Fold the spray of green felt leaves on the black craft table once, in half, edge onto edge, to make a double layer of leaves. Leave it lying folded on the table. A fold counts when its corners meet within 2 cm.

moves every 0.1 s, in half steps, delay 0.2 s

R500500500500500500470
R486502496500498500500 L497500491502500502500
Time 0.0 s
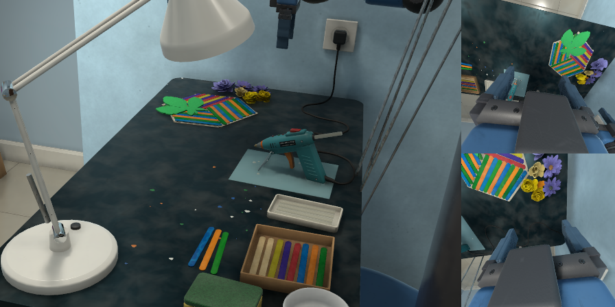C526 R542592604500600500522500598094e609548563 L481569545500600500522500598094e540533495

R465508488500496500500 L496498477503500505500
R440514480500494500500 L492500460505500507500
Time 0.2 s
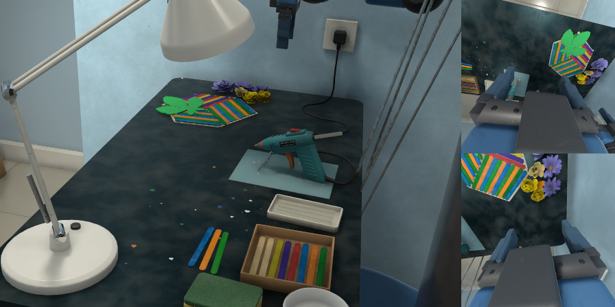C526 R541593604500600500521500598090e609548564 L481569544499600500522500598094e540534495

R417518477500490500500 L486500445505500507500
R403522473500488500500 L484500437503500505500
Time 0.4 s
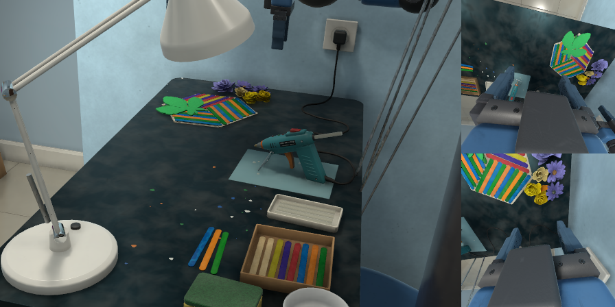C526 R537594603500600500520500598069e608549565 L481569541498600502522499598094e541535493

R399522470500488502500 L484500437503500505500
R401524470500490502500 L486500437501500506500
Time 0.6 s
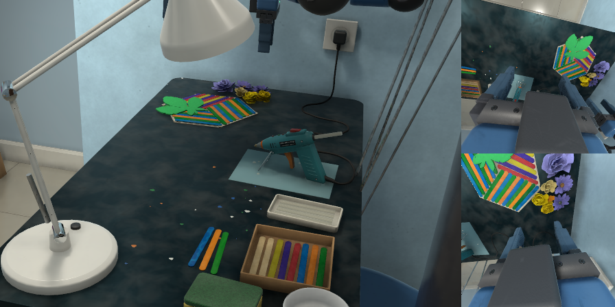C526 R527596600501600500515500599064e602549568 L479569535495600504522498598094e543537489

R403524471500490502500 L486500435501500506500
R403528473500490502500 L486500437
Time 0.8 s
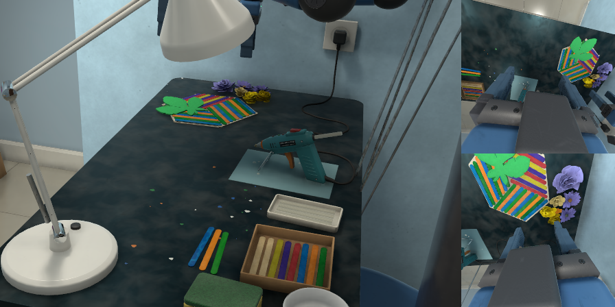C526 R516599596500600500511500599064e594548571 L477569527493600505522497598094e544539485

R405534473500490502500 L486500437500500502500
R415540474 L485500439497500504500
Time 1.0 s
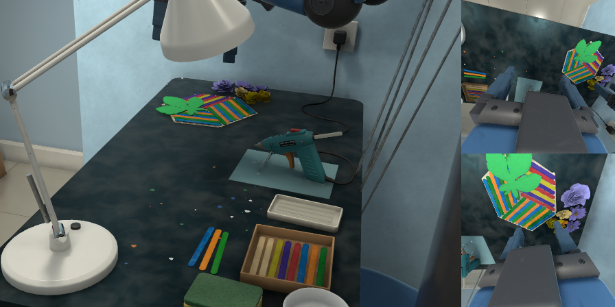C526 R505602593500600501507499600064e585547572 L476569520491599505522497597094e546540482

R426544478500496500500 L486500445
R446540485 L490500458
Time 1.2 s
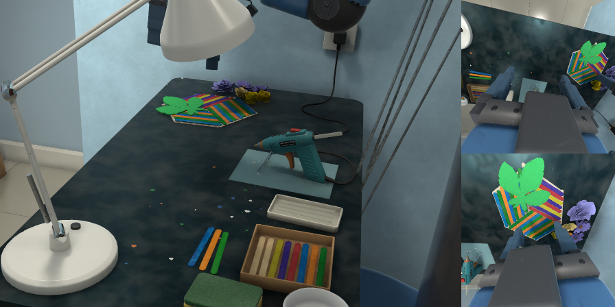C526 R493608589500600501504499600064e571543574 L474569512489599505522497597094e547542477

R463530492 L494500471
R481518495 L499500484
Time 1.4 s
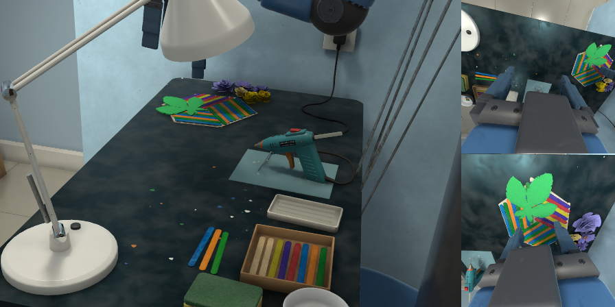C526 R488611587501600501503499600064e567542574 L473569507489599505522498597094e547542476

R494506499
L500498498
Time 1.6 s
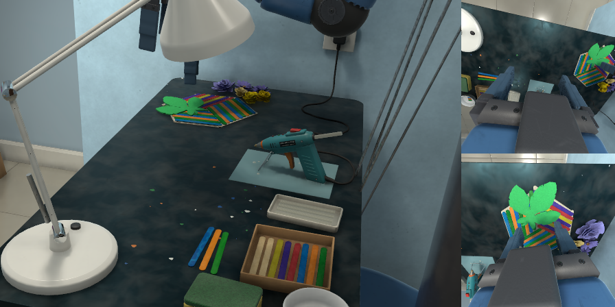C526 R484615586501600501503499600064e561539574 L472569504489599505522498597094e547542475

L500498500
hold
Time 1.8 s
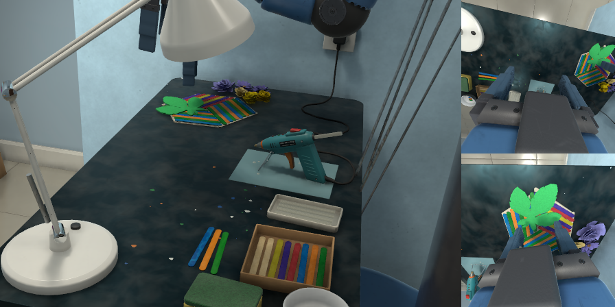C526 R484615586500600501503499600064e561539574 L472569504489599505522498597094e547542475

R500504500 L500504500
R500514500e502514500 L500514500e502514500
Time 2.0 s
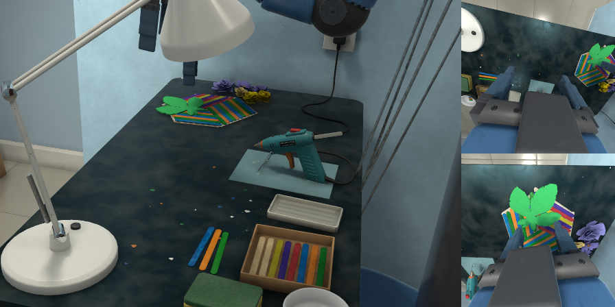C526 R484615586500600501503499600064e561539574 L472569504489599504522498597094e547542475

R500520500e502524500 L500520500e502524500
R502514500e502520500 L502514500e500518500
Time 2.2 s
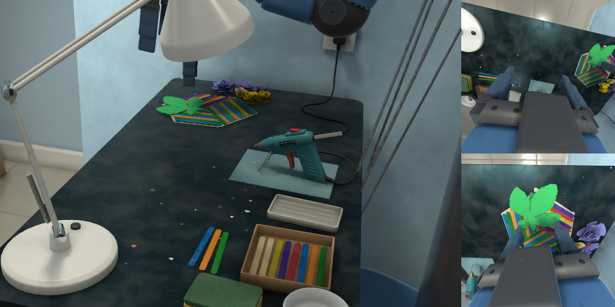C526 R484616586500600501503499600064e561540574 L472571504489599504522498597094e547543475

R500502500
hold
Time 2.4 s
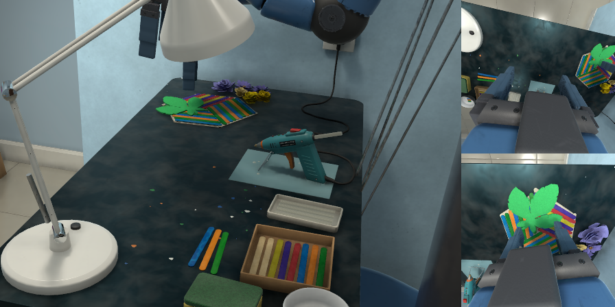C526 R484618586500600501503499600064e561541574 L472572504489599504522498597094e547545475

hold
L500500500
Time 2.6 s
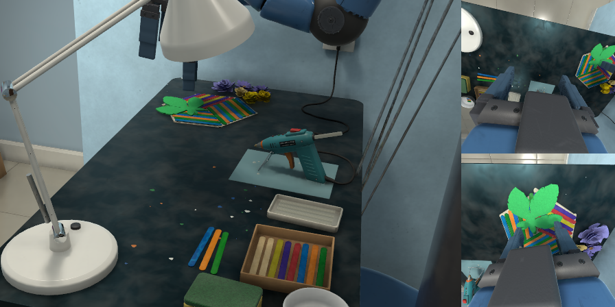C526 R484618586500600501503499600064e561542574 L472572504489599504522498597094e547546475

hold
R496510501
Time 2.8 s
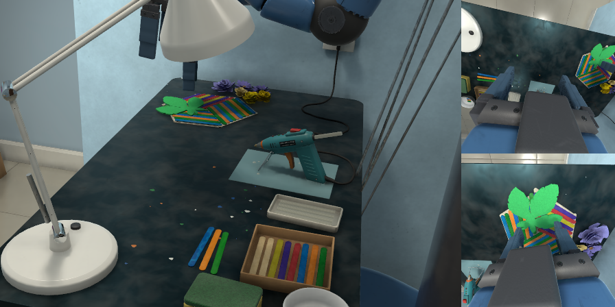C526 R484618586500600501503499600064e561542574 L472572504489599504522498597094e547546475

R488530502498500502500
R486546502
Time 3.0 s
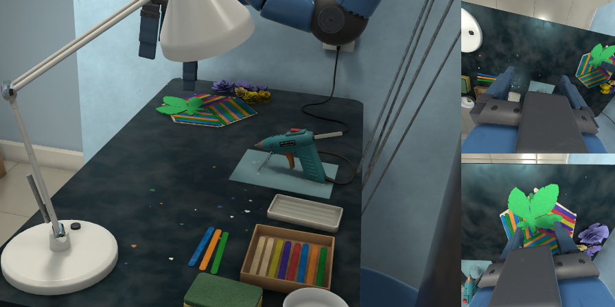C526 R483619586500600501503499600064e560542574 L472573504489599504522498597094e547546475

R488552502
R492548501
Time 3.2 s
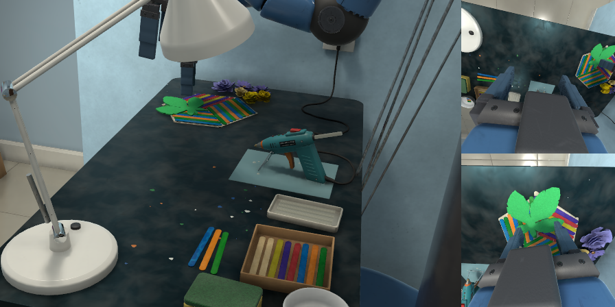C526 R482624587500600499503501600064e557540575 L472573504489599504522498597094e547546475

R496536499
R500520500
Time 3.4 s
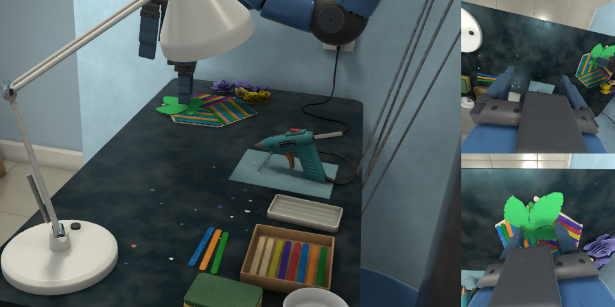C526 R481629587500600499503501600064e554538575 L472573504489599504522498598094e547546475

hold
hold
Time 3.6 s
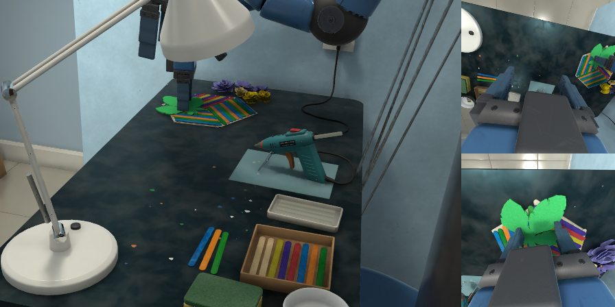C526 R480631587500600500503500600064e551536576 L472573504489599504522498597094e547546475

hold
hold
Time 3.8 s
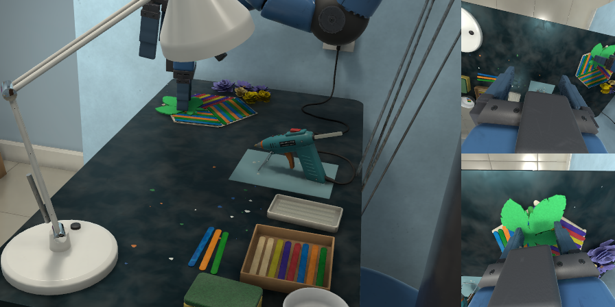C526 R480632587499600500503500600064e550536576 L473572504489599504522498597094e547546475

R502508498500500500490
R502508498500500500490
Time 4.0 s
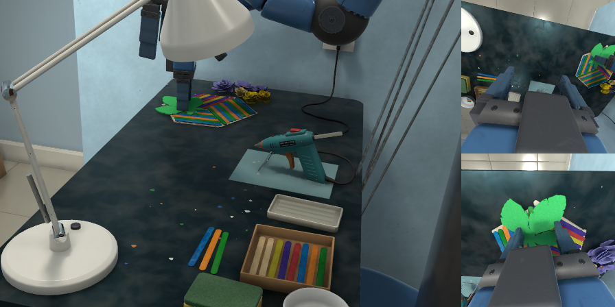C526 R480632587499600500503500600064e551536576 L472573504489599504522498597094e547546475

R504506501498500498490
R504506501498500498490
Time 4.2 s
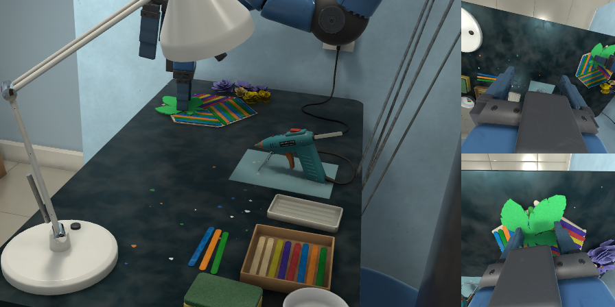C526 R480632587499600500503500600063e551536576 L473572504489599504522498597094e547546475

R502508500500500500490
R504508501500500500490
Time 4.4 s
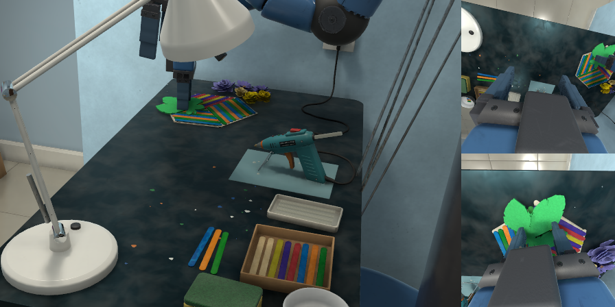C526 R480632587500600500503500600054e550535576 L473572504489599504522498597094e547546475

R504506501500500500490
hold
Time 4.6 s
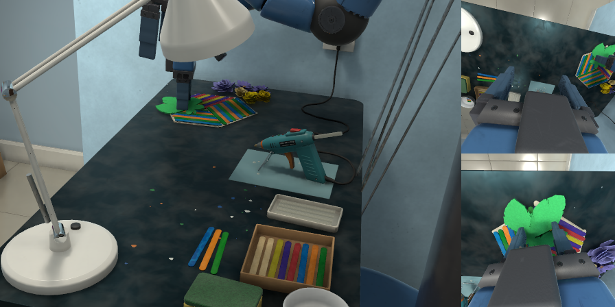C526 R480632587499600500503500600054e550536576 L472572504489599504522498597094e547546475

hold
hold
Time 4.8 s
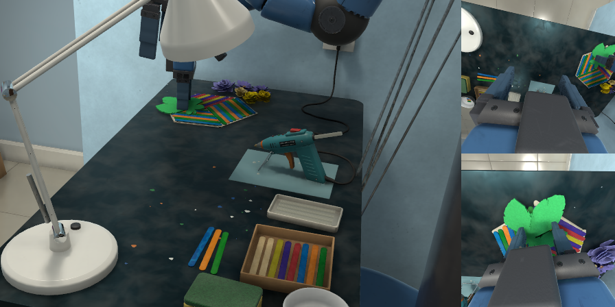C526 R480632587499600500503500600054e550536576 L473572504489599504522498598094e547546475

R504508499498500500490
R504508499498500500490
